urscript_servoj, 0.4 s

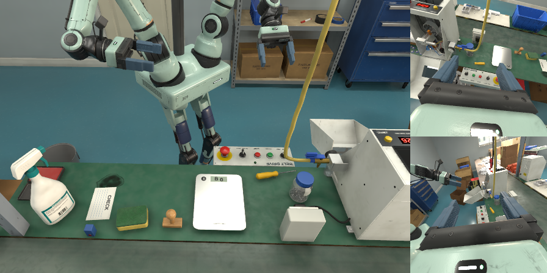R joints 21 -15 -40 121 62 90 53, 247 -347 436, 74 66 -12, 66 -75 -2, 94. L joints 20 5 41 125 77 2 71, 434 17 363, 67 -53 -52, -64 -76 -5, 87. Torso joints 340. Camera 865 -725 796, -53 50 -69, 69 73 0
servoj([0.3651, -0.2688, -0.7042, 2.1119, 1.0771, 1.5634, 0.9280]) # right
rq_move(0) # right
servoj([0.3512, 0.0796, 0.7077, 2.1878, 1.3384, 0.0344, 1.2395]) # left
rq_move(19) # left
set_torso([0.340])

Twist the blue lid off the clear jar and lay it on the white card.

servoj([0.3650, -0.2681, -0.7050, 2.1111, 1.0776, 1.5652, 0.9277]) # right
servoj([0.2278, 0.5846, 0.7965, 2.0212, 0.9858, -0.5526, 1.4612]) # left
